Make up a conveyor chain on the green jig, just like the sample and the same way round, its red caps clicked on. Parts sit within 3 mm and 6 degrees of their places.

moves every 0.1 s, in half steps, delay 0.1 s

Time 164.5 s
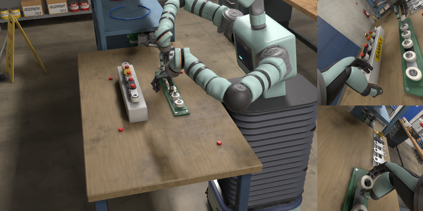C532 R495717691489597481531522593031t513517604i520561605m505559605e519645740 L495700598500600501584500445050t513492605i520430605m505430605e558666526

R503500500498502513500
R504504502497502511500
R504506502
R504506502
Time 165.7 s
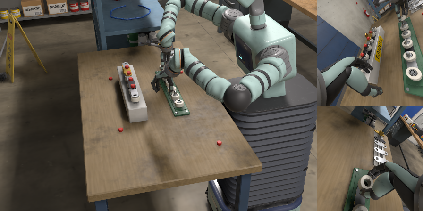C532 R495718692482596479530525592031t513517604i520561605m505559605e520646742 L495700598500600501584500445050t513492605i520430605m505430605e558666526

R503498500t501511498i499493499m500496499
R503496500
R503492500
R504494499498502504500
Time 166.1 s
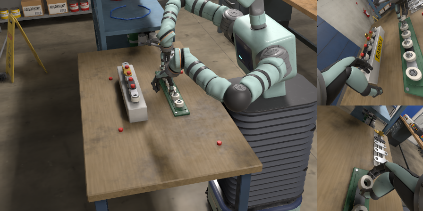C532 R495718692482596479530525592031t513517604i520561605m505560605e520646742 L495700598500600501584500445050t513492605i520430605m505430605e558666526

R504502499497502508500
R503506500
R503504500
R503504500
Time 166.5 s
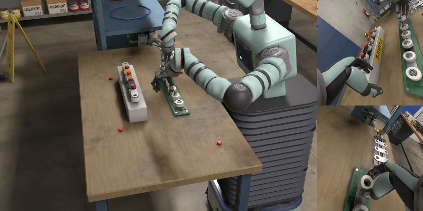C532 R496718692479595478530528591031t513517604i520561605m505559605e521647743 L495700598500600501584500445050t513492605i520430605m505430605e558666526

R501504499t501513498m500495499
R501504499t501515497i499492498
R501504499t501516496i498491498m500494498
R501498501t501517496
